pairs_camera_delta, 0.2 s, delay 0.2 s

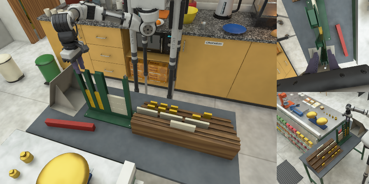R -277 -110 809, 6 70 71, -32 69 -65, 26. Base. Camera 803, -6 -70 -71

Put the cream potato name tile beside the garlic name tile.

position x=+0 y=-21 z=-22
